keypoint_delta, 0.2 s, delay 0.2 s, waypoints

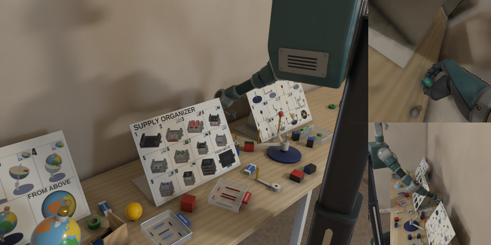R 68 682 1245, -14 95 28, -85 3 -52, 23, tips 15 28 123, 24 66 125, 6 66 125, -10 40 60, -21 39 54. Base. Camera 709, -1 44 90, 100 2 0

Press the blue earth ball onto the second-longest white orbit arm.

R499459501491501491515501506t501516495i498491498m500492497r500501497l500501498 B500501500
